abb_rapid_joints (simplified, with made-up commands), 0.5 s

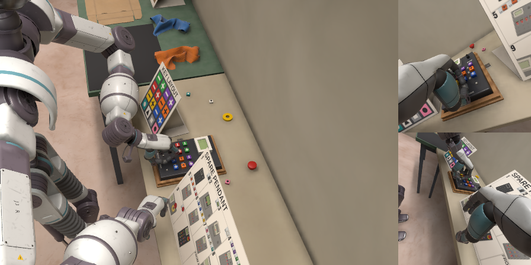R joints 31 90 -73 134 49 -16 3, 310 -293 877, 4 5 -100, 58 81 6, 70, tips 21 13 153, 30 103 155, 6 104 155. L joints 52 32 -101 126 -8 -99 102, 404 -7 828, 19 2 -98, -98 -9 -19, 3, tips 25 -40 134, 28 -72 136, 9 -56 79. Torso joints 569. Base. Camera 275 -1005 2094, 17 65 -74, 97 -24 1
T_ROB_R: MoveAbsJ [30.7,89.8,-73.2,133.5,49.1,-16.3,2.8], v10, fine, tool0;
T_ROB_R: g_MoveTo 69.9;
T_ROB_R: Set_thumb [21.3,13.1,153.3];
T_ROB_R: Set_index [29.8,103.3,154.9];
T_ROB_R: Set_middle [5.8,103.6,154.5];
T_ROB_L: MoveAbsJ [51.8,32.0,-101.1,126.1,-7.9,-99.2,102.4], v10, fine, tool0;
T_ROB_L: g_MoveTo 3.1;
T_ROB_L: Set_thumb [24.8,-40.3,133.9];
T_ROB_L: Set_index [27.7,-71.8,136.0];
T_ROB_L: Set_middle [8.8,-55.7,78.8];
Set_torso [568.8];
Set_base [0.0,0.0,0.0];

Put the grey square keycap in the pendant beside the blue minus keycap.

T_ROB_R: Set_thumb [21.4,12.8,153.3];
T_ROB_R: Set_index [29.8,103.5,154.9];
T_ROB_R: Set_middle [5.8,104.0,154.5];
T_ROB_L: MoveAbsJ [51.7,32.0,-101.1,125.8,-8.0,-98.8,102.4], v10, fine, tool0;
T_ROB_L: g_MoveTo 0.5;
T_ROB_L: Set_thumb [26.9,-51.4,128.9];
T_ROB_L: Set_index [29.1,-61.7,130.7];
T_ROB_L: Set_middle [8.8,-55.7,78.7];
